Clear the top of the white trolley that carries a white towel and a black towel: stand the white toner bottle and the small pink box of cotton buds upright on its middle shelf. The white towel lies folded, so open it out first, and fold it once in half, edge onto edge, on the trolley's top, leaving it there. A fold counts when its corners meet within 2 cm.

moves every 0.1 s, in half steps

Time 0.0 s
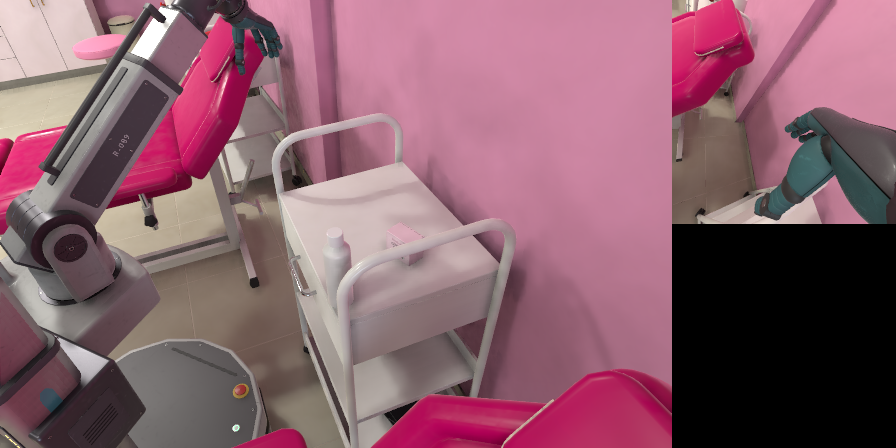C539 R445595524500600500543500590093t515490622i521603619m504605623r487605619l472601598e422558483

R501500502
R501496502
R501486502e500486500
R501472502e500472500
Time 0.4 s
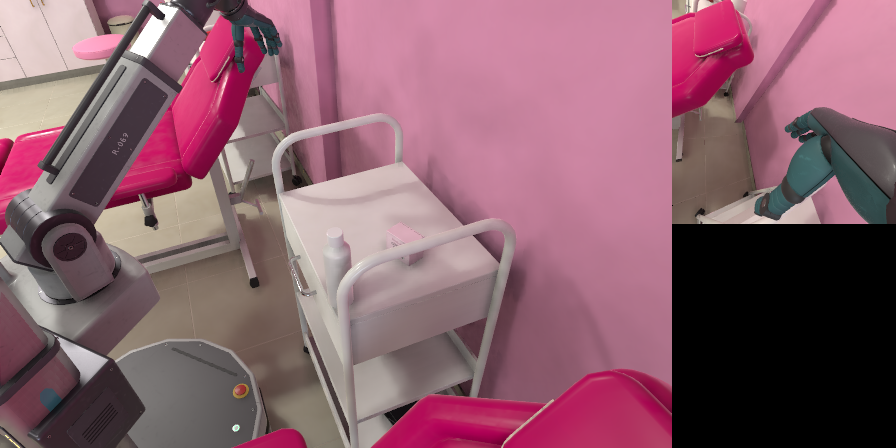C539 R445592524500600500543500590093t515490622i521603619m504605623r487605619l472601598e422557483

R501458502e501458502
R501454502e500454500
R503458501e500456500
R503460501e500458500
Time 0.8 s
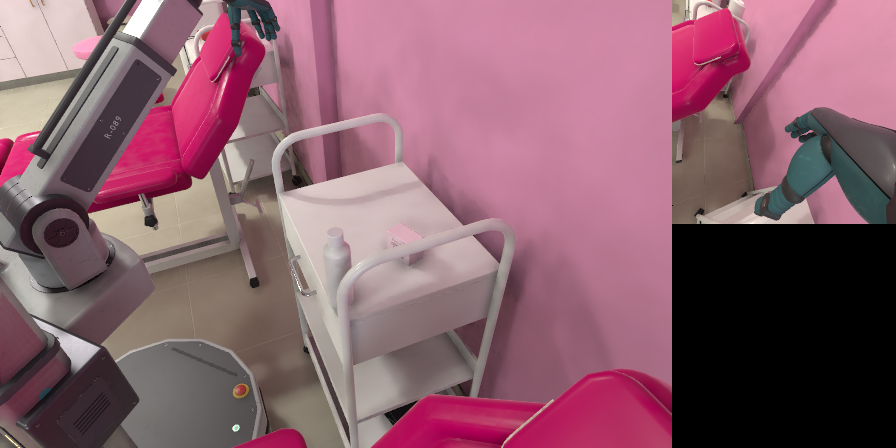C539 R445583524500600500543500590093t515490622i521603619m504605623r487605619l472601598e422548483

R501456502e500456500
R501460502e500460500
R501466502e498464501
R501464502e500462500
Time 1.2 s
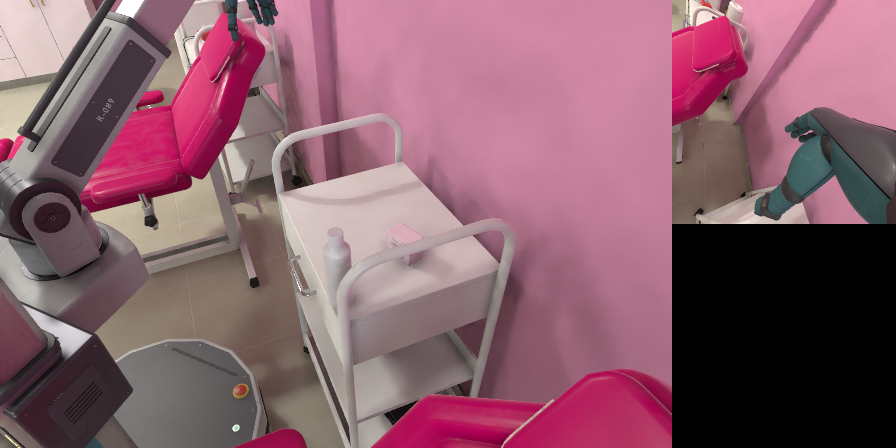C539 R445574524500600500543500590093t515490622i521603619m504605623r487605619l472601598e422539483

R501458502e500456500
R501454502e500454500
R503458501e500456500
R503470501e500468500
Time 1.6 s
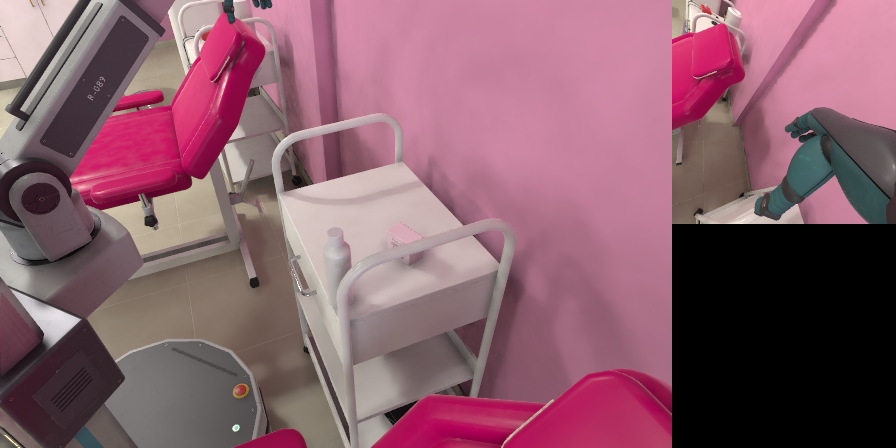C539 R445565524500600500543500590093t515490622i521603619m504605623r487605619l472601598e422530483

R501484502
hold
R501500502
hold
hold
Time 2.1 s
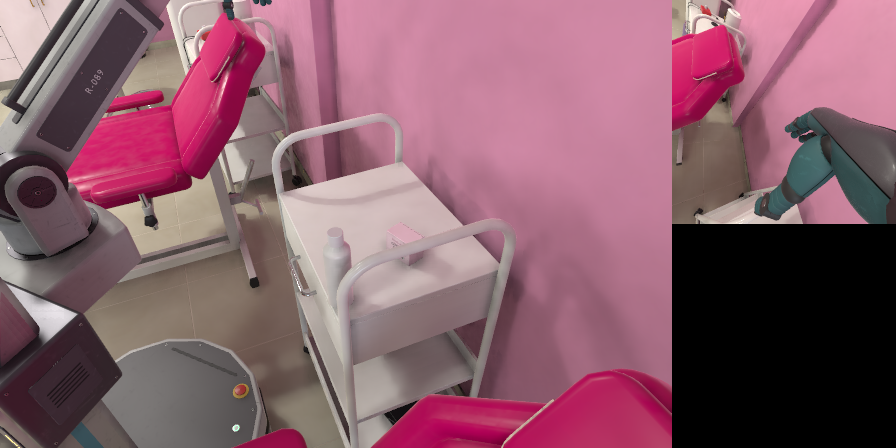C539 R445564524500600500543500590093t515490622i521603619m504605623r487605619l472601598e422528483

R519508497506504498500
R539516494513510494500
R557526489521516491500
R568532484526518488500
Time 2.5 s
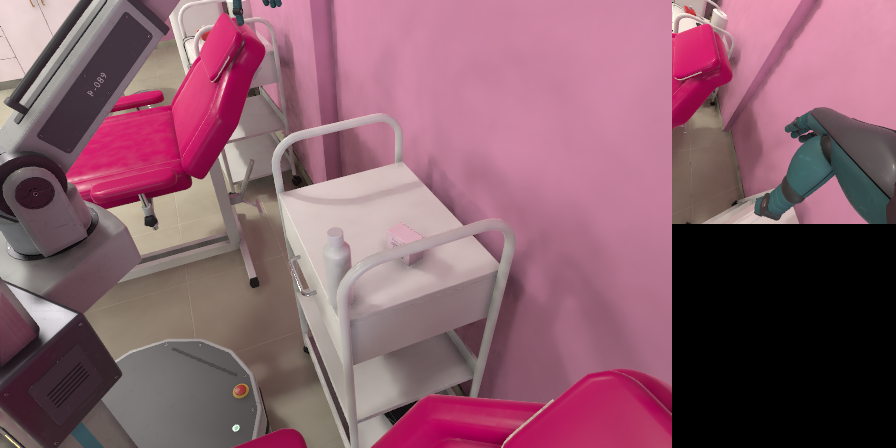C539 R452567523504600508549491587093t515490622i521603619m504605623r487605619l472602598e425533479

R574536482527520487500
R577536483529522486500
R580538483529522486500
R579538482529522486500
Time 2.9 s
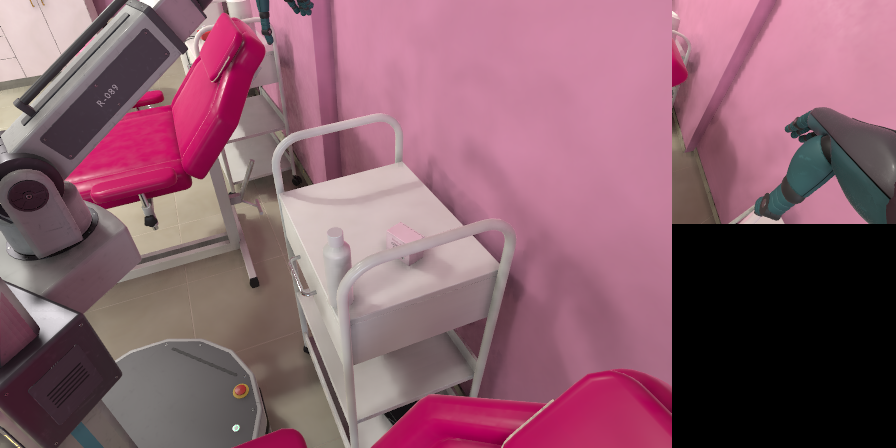C539 R469574519516595527559469575093t515490622i521603619m504605623r487605619l472602598e430547470

R576538481529524486500
R576540481529524486500
R573540481529522486500
R572538479529522486500
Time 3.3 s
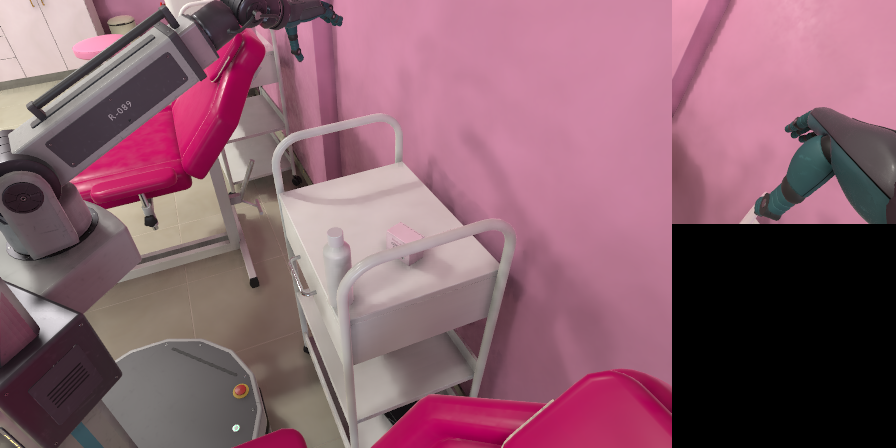C539 R485582516530585543566449556093t515490622i521603619m504605623r487605619l472602598e435562464

R569538478529524486500
R568540479529524486500
R564540477527524487500
R557540474527524487500
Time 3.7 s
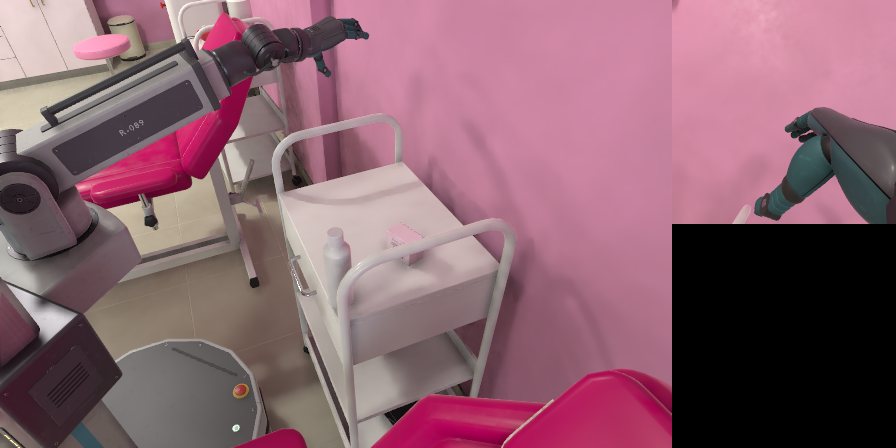C539 R500590511546571553567433532093t515490622i521603619m504605623r487605619l472602598e439578461

R552538473526524485500
R545540470526524485500
R538540468526524485500
R532538465526524485500
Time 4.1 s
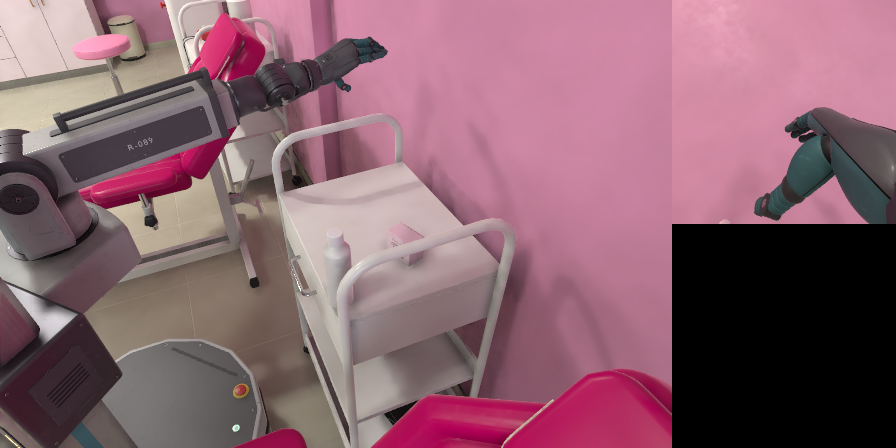C539 R510597504562555556563422506093t515490622i521603619m504605623r487605619l472602598e441593460

R527540461526526485500
R519540456526526488500
R511540455526526488500
R505538453526528488500
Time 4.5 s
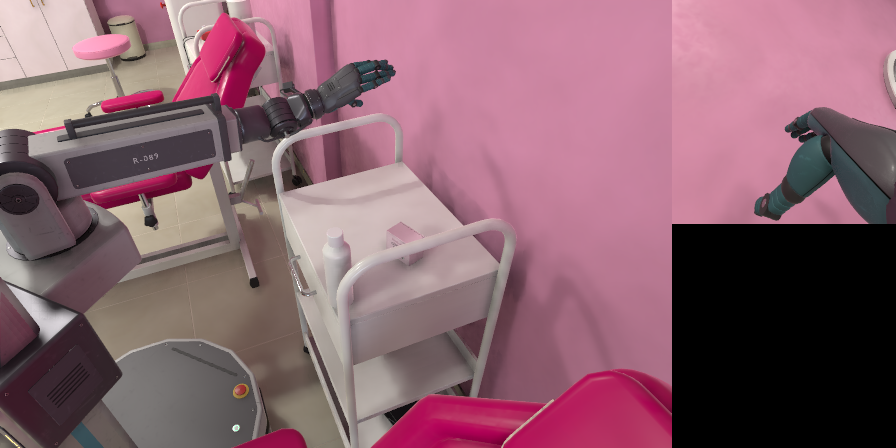C539 R514603496575539554555418483093t515490622i521603619m504605623r487605619l472602598e440607460

R500538452526528488500
R496536450524526489500
R491536446524526489500
R487536444524528489500
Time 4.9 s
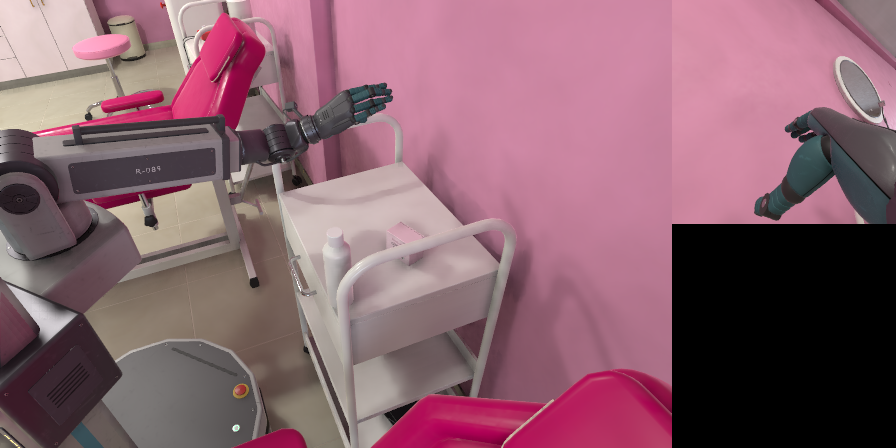C539 R513611483588520542540420455093t515490622i521603619m504605623r487605619l472602598e438619460

R482536443525528491500
R479534442525528491500
R476534442525528491500
R475534440525528491500
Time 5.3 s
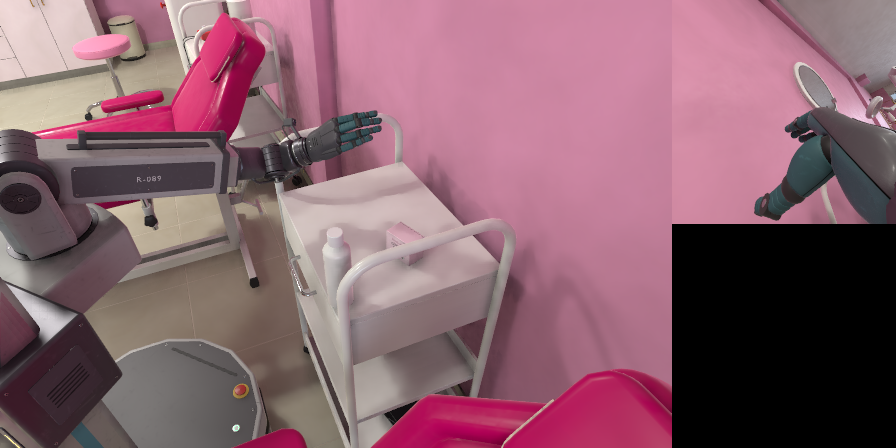C539 R509618469596506526522428435093t515490622i521603619m504605623r487605619l472602598e434628460

R473534437525528491500
R471532438526528492500
R467530438526530492500
R466530441524530494500
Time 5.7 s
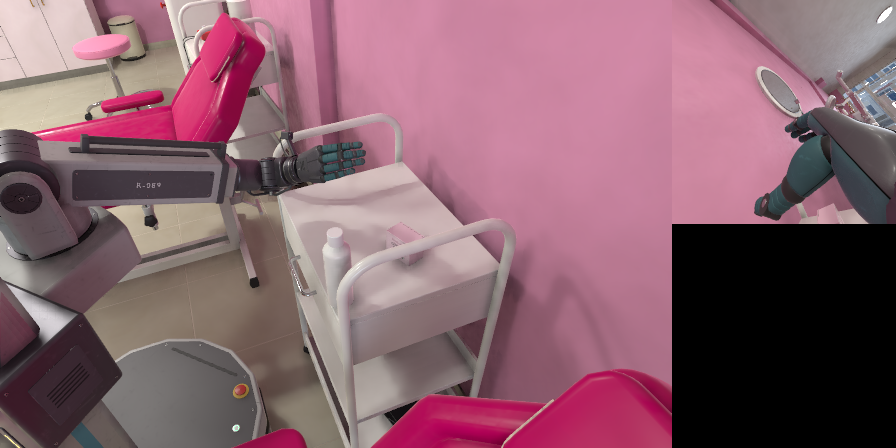C539 R502624455600497506503441420093t515490622i521603619m504605623r487605619l472602598e432635460

R466530441524530494500
R467530443524530494500
R467528445526530492500
R465526447526530492500
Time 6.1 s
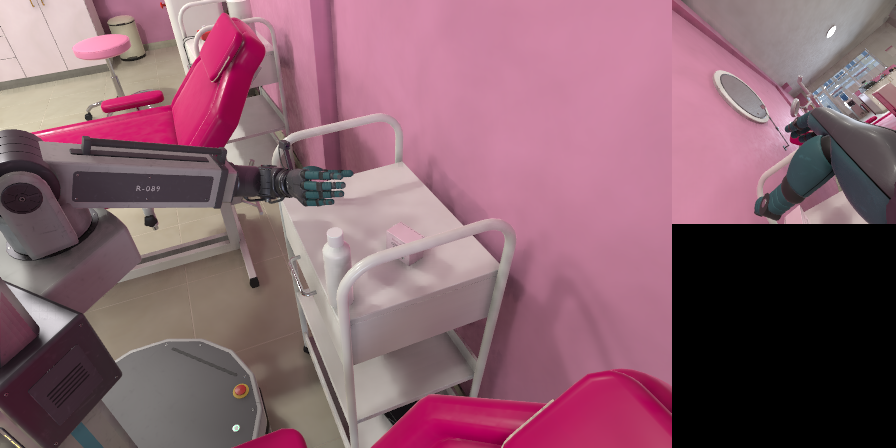C539 R494630441598492485482456412093t515490622i521603619m504605623r487605619l472602598e431638460

R466526448524530494500
R468526452526530495500
R468526452526530495500
R468524452524530494500
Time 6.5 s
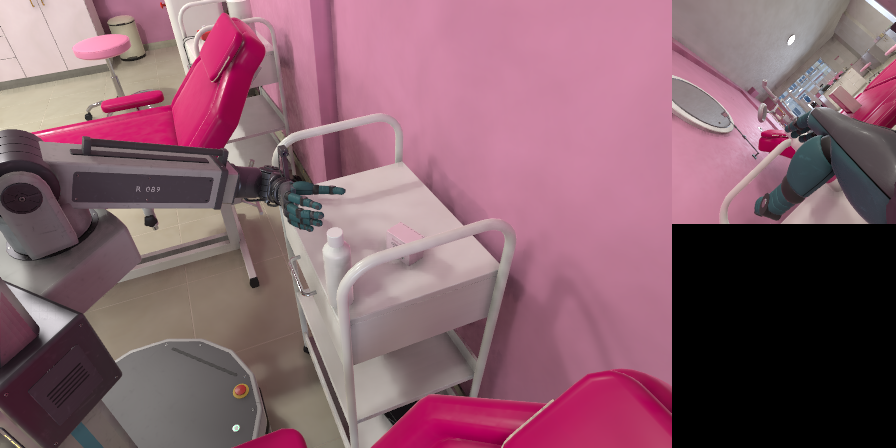C539 R486635429592492463462474411093t515490622i521603619m504605623r487605619l472602598e431639460

R471524452523530495500
R475524454523530495500
R476522456523530495500
R478520459523528495500
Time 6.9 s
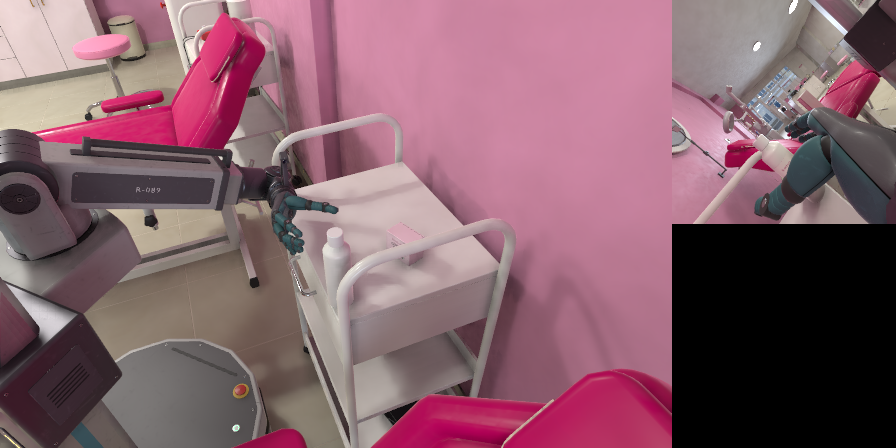C539 R480640419583495445445489417093t515490622i521603619m504605623r487605619l472602598e435638458

R484516468518522495500
R490510478512514497500
R496506491506508498500
R499502498
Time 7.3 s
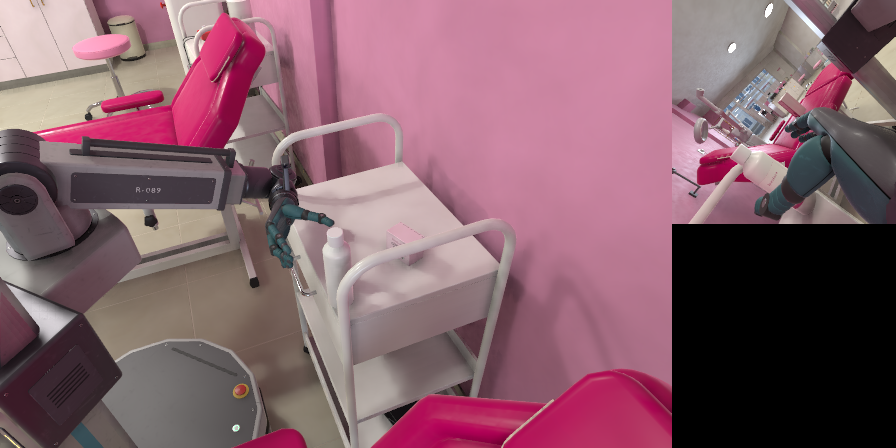C539 R476643412575499434434500425093t515490622i521603619m504605623r487605619l472602598e437637456

hold
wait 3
R502500503
hold
hold
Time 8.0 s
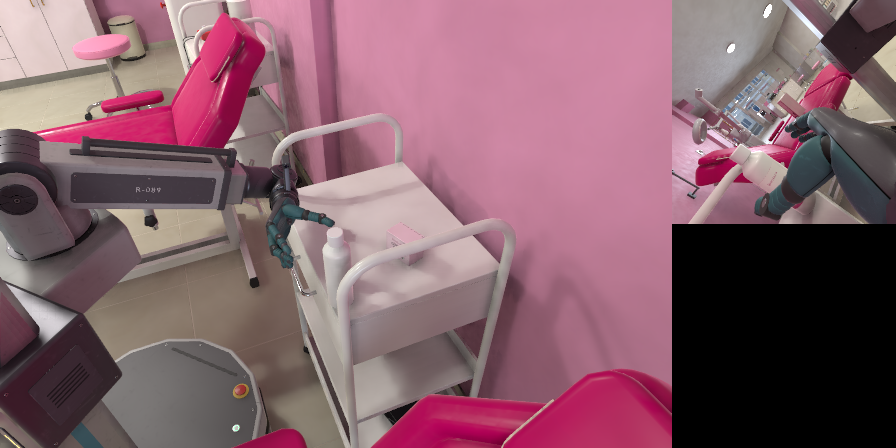C539 R477643412574500433433500426093t515490622i521603619m504605623r487605619l472602598e438636456

hold
R513508491t500503500i500497501m500496500r500497500l500498501
R527518480t500505500i500496501m500495500r500495500l500497502
R540522469t500505500i500496501m500495500r500495500
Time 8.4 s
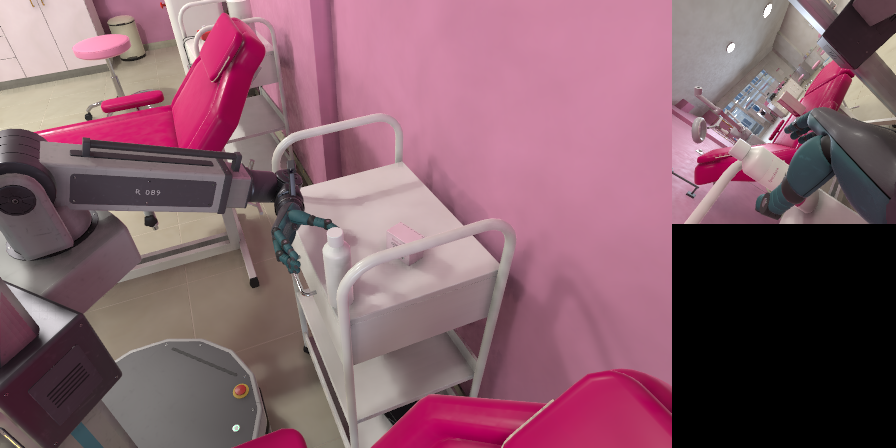C539 R480645409574499433433500426092t515494622i521600620m504601623r488602620l472599600e440638455

R544520464t500505500m500495500r500496500
R542514465m500497500r500497500l500498501
R538508468
R533502474i500499501
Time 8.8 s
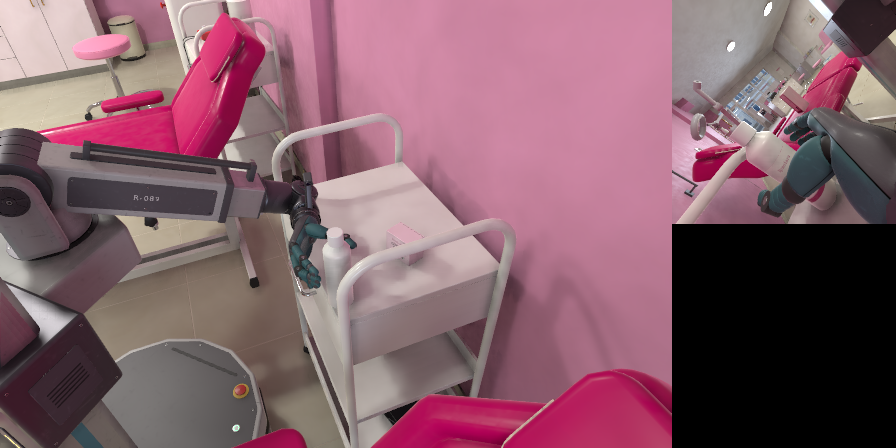C539 R489648401574499433433500426086t515497622i521599620m504598623r488598620l472597601e448641449

R526500481t500502500i500497501m500498500r500499500l500498501
R514498488t500501500i500498501m500499500r500501500l500499500
Rt500499500r500501500
Rt500499500m500501500l500501500
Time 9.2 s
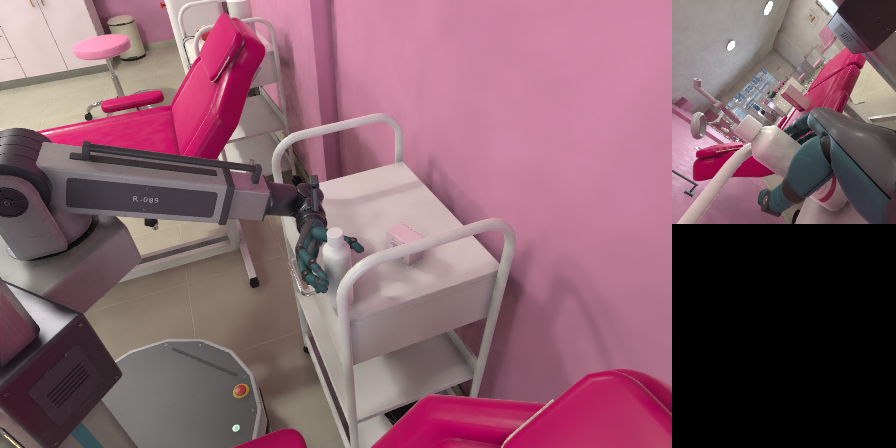C539 R492648399574500433433500426084t515498622i521597621m504597623r488598620l472596601e451641446

Rl501499501
Rt500502500i500499500m500498500r500499500l500504498
Rt500505500i500496501m500495500r500496500l500502499
Rl500499500
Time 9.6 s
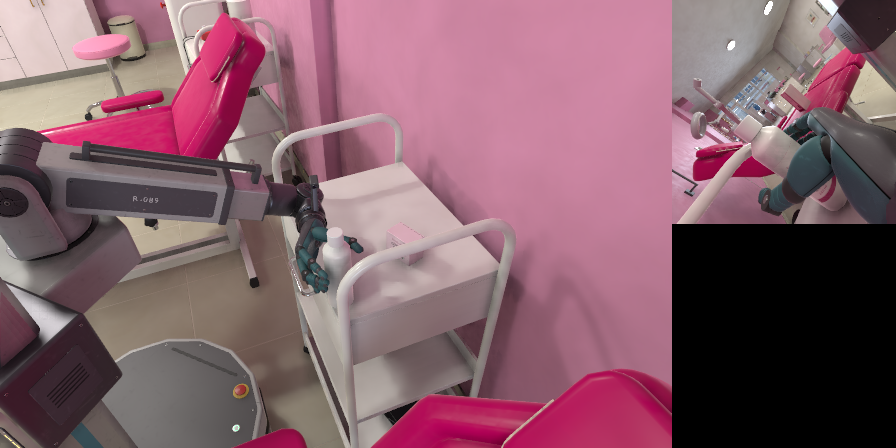C539 R491648399575500433433500425079t515500622i521595622m504594623r488596620l472598600e451641446

Rt500505500i500499500m500495500r500496500l500497502
Rt500504500i500497501m500495500r500496500l500498501
Ri500495501m500495500r500496500
Rt500503500m500495500r500496500l500498501
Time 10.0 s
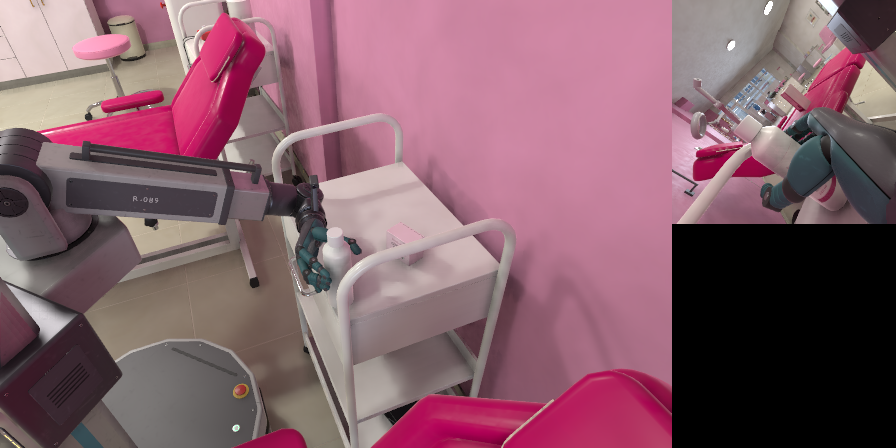C539 R491648399575500433433500425070t515505622i521590623m504588623r488591620l472596602e451641446

Rt500503500i500495501m500495500r500496500l500497502
Ri500495500m500495500r500496500l500496502
Rt500503500m500495500r500496500l500496502
Ri500497500m500495500r500496500l501496502
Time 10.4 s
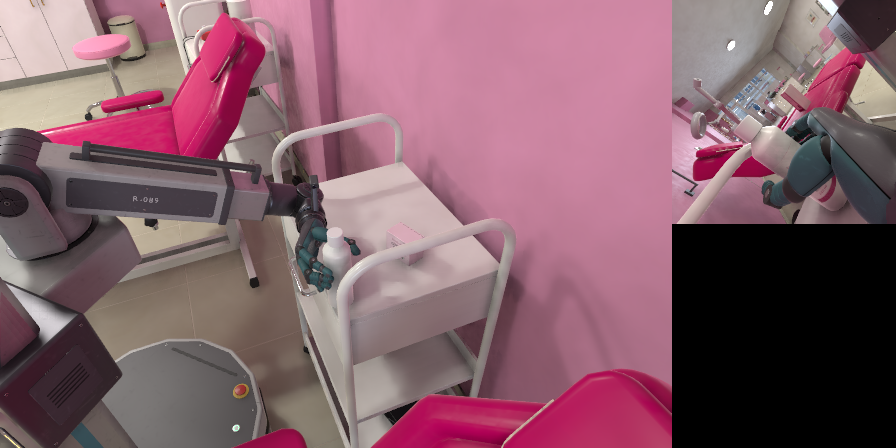C539 R491648399575500433433500425061t515508622i521585623m504583623r488587620l472592603e451641446

Rt500503500i500495500m500495500r500496500l501496501
Rt500503500i500494500m500495500r500496500l500496501
Rt500503500m500501500r500495500l500497501
Rt500503500i500495500m500501500r500495500l500501500
